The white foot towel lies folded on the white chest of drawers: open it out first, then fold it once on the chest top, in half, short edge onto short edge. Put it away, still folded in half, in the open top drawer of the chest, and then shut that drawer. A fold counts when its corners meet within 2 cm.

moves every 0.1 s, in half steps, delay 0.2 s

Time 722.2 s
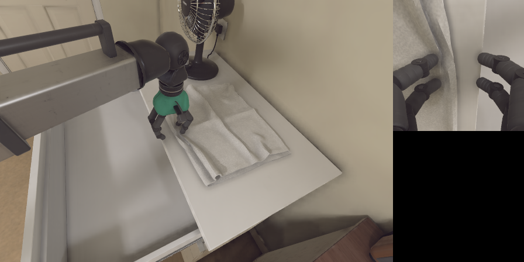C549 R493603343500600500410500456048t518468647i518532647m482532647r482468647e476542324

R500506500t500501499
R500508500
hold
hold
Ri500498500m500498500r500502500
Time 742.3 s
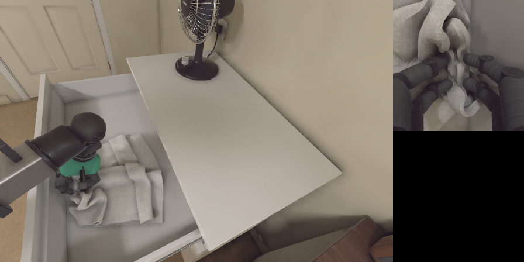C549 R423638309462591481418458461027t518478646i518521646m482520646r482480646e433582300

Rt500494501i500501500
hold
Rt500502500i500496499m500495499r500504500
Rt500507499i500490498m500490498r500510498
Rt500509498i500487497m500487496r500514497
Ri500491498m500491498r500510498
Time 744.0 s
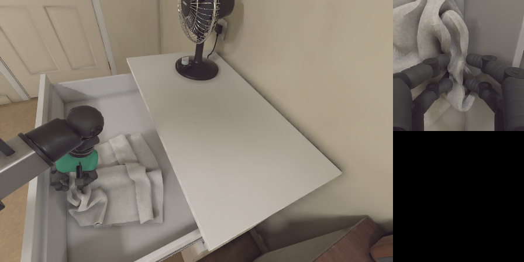C549 R423630309462590481419457461019t518482646i518517646m482516646r482483646e433573300

R500508500500500500500t500493500e490494495
Re498528498
R500522500
R502504500500500500500
hold
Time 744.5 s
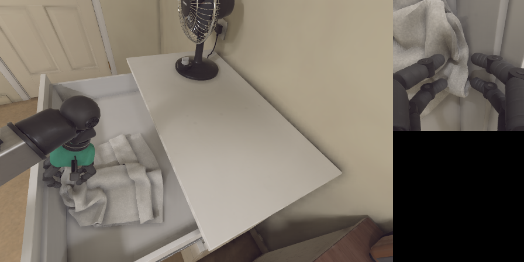C549 R423627309461590481419456461034t518475646i518525647m482525647r482476646e433572300

R500498500
R500492500
R500482500e500482500
R500468500e500468500
R500456500e502460502
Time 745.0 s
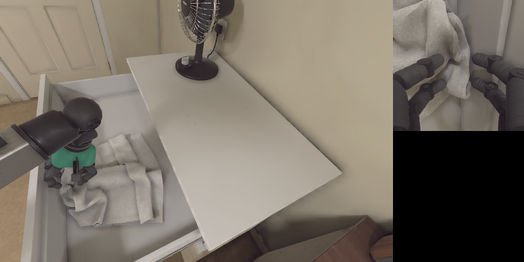C549 R423626309461590481419457461034t518475646i518525647m482525647r482475646e433570300

R500446500e506456504
R500444500e508456505
R500446500e504458502
R500446500e502458502
R500448500e502458500
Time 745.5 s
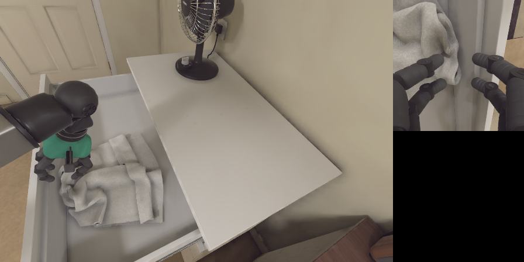C549 R423614309460589480419455461034t518475646i518525647m482525647r482475646e434557301

R500448500e500458500
R500448500e500458500
R500448500e500458500
R500448500e500458500
R500450500e500458500
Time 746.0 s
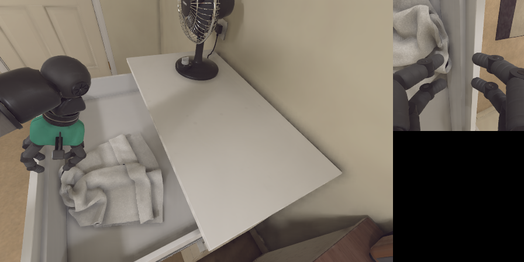C549 R423601309460589480420455461034t518475646i518525647m482525647r482475646e434545301

R500458500e496458498
R500472500e494468498
R498488500e498488500
hold
hold
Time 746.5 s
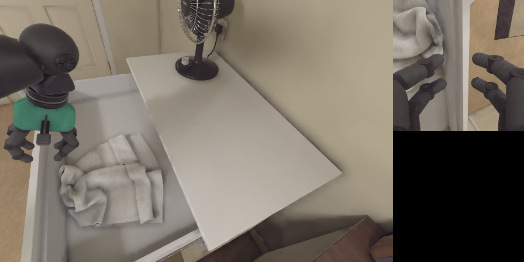C549 R423591309461590481419457461034t518475646i518525647m482525647r482475646e433536300

hold
hold
R506504502496514494500t500491500i500509500m500509500r500491500
R510508505491532485500t500483500i500517500m500517500r500483500
R513512507488546479500t500477500i500524500m500524500r500476500
R515514507488558475500t500475500i500526500m500526500r500474500
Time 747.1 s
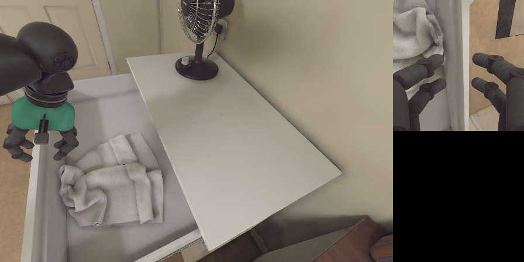C549 R424592310463591482414459468043t518470646i518529647m482529647r482471646e432536300

R517514507488564473500t500483500
R517512507490564473500
R519510510492564475500i500503499
R519510510496566476500
R517508509498566478500
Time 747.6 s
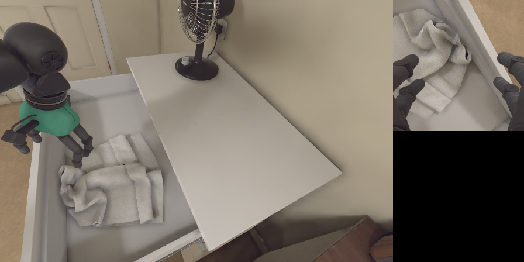C549 R429595312478597489405481525099t518442647i518558647m482558647r482443647e429536298

R517506507500566478500
R517506507502568478500
R515504507504566480500
R513502507503552486500
R510500505503534490500
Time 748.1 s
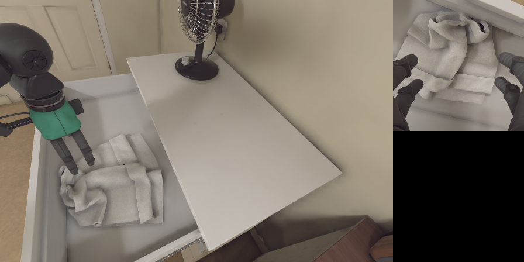C549 R435597315494600497437499578100t518442647i518558646m482558647r482442647e424536295

R506500502502516494500
hold
hold
hold
R499500516500520500500t500511500i500491500m500493500r500508500
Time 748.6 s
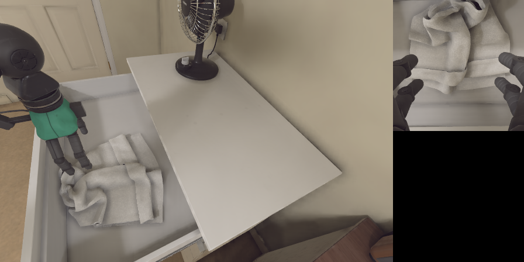C549 R437598316501600500456500590100t518442647i518558646m482558647r482442647e423536294

R499500534500542500500t500514500i500488500m500489500r500512500
R502500550500560500500i500488500m500489500r500512500
R503500560500574500500i500488500m500489500r500512500
R503500564500580500500t500502500i500488500m500489500r500512500
R501500566502582500500t500503500i500488500m500489500r500512500
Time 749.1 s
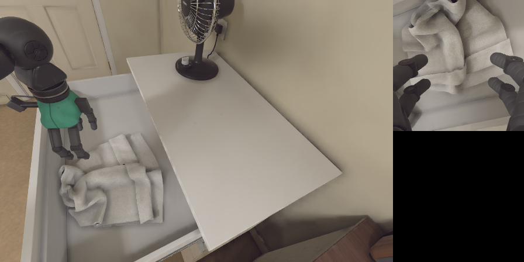C549 R437598326501600500498500600073t518455647i518544646m482546647r482455647e424536305

R501500566502582500500t500506500i500490500m500488500r500511500
R501500566500580500500t500509500i500495500m500495500r500505500
R503500566500580500500t500511500i500496500m500495500r500504500
R503500562502578500500t500502499i500495499m500495499r500505499
R502500548502564500500t500505499i500489498m500487498r500511498
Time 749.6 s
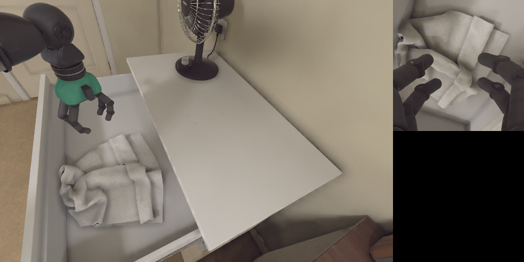C549 R437598345501600499569500572051t518465647i518532647m482533647r482468647e426536323

R500500532500544500500t500501500i500499500m500498500r500501500
R499500516500522500500t500506500i500497500m500496500r500503500
Rt500502501i500505501m500505501r500495501
hold
hold
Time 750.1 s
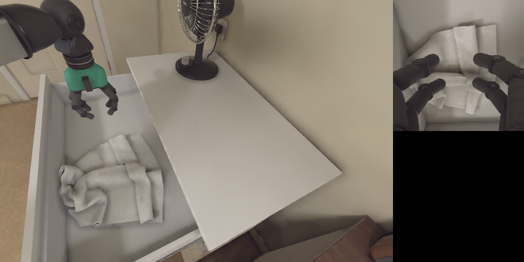C549 R437598353500600500590500543040t518471646i518526646m482526646r482474646e426536330

hold
R500508500e502508498
R500520500e502520500
R500536500e502534500
R500548500e502542500
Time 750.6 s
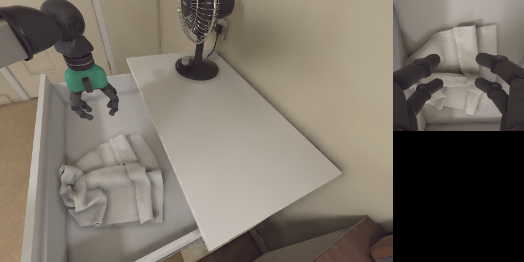C549 R437600352500600500590500544044t518470647i518530646m482530647r482470646e426538330

R500558500e502544500
R500556500e502544500
R500556500e502542500
R500554500e502542500
R500556500e502542500
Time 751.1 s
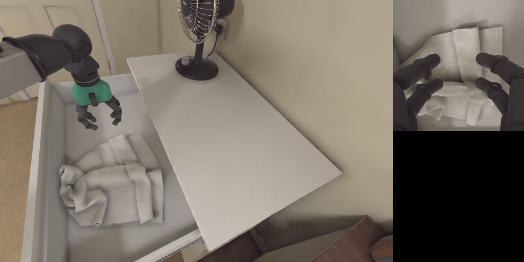C549 R437612352500600500590500544044t518470647i518530646m482530647r482470646e426550330

R500554500e502542500
R500554500e502542500
R500548500e502542500
R500534502e502534500
hold
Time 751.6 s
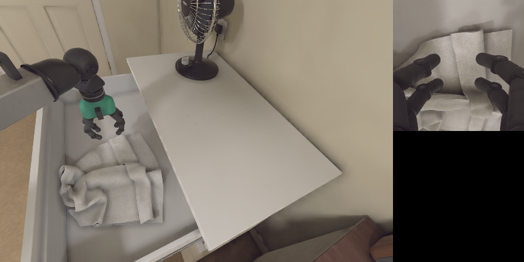C549 R437624352500600500590500544044t518470647i518530646m482530647r482470646e426563330

R500502500
hold
hold
R497500492504492494500t500505500i500496500m500495500r500504500
R493498481507484490500t500513500i500489500m500488500r500512500
R490498477507480488500t500513500i500489500m500487500
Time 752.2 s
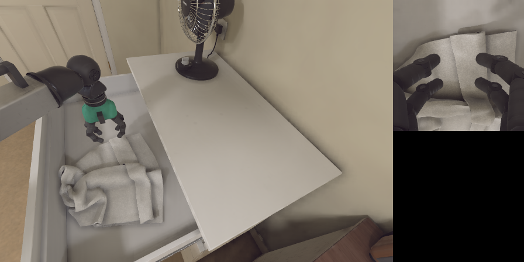C549 R437626353501600500590499544043t518470647i518530646m482530647r482471646e425565329

R491498481507482488500t500506499i500488500m500488499r500512500
R495498488505490492500t500505499i500495500m500494499r500505500
R498500496t500503500i500495500m500497500r500504500
Rt500504499i500497499m500496499r500503499
Rt500501500i500498500m500499500r500502500
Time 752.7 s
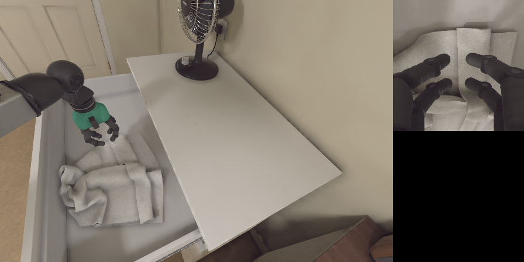C549 R436626348509599507582489556016t518484646i518516646m482515646r482484647e419565321

Rt500503499i500496499m500496499r500505499
R500510500t500500501i500500501m500501501r500500501e500510500
R500526500e500526500
R500542500e500538500
R500550500t500499500m500501500r500499500e500544502
